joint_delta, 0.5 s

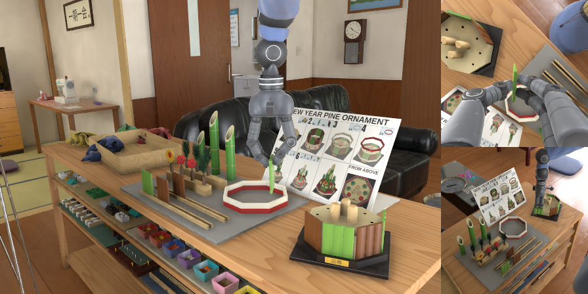R joints 86 54 -112 103 -66 -8 14, 692 -391 204, 0 0 -100, -55 83 0, 2, tips 0 -12 176, 15 12 178, -15 12 178. Torso joints 934. Camera -20 -967 476, 66 71 -25, 73 -69 -4

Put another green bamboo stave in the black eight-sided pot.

R501554502450501517514498t500515493i500488495m500488495 T498
